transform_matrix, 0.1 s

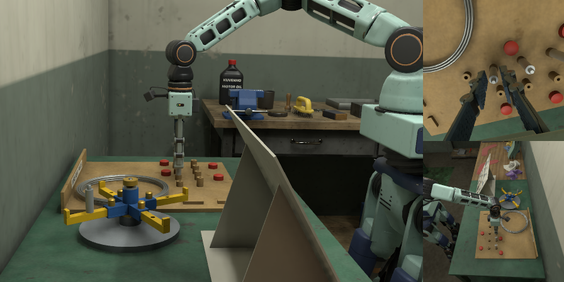R 572 -164 918, 0 0 -100, -1 -100 0, 26. Base. Camera 640 1147 1249, -12 -97 -21, -99 11 4
matrix: 1.000 -0.009 -0.003 0.572 -0.009 -1.000 -0.002 -0.164 -0.003 0.002 -1.000 0.918; gripper: 0.026
base: 0.000 0.000 0.000

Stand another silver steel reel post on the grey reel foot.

matrix: 1.000 -0.009 -0.003 0.572 -0.009 -1.000 -0.002 -0.164 -0.003 0.002 -1.000 0.915; gripper: 0.029
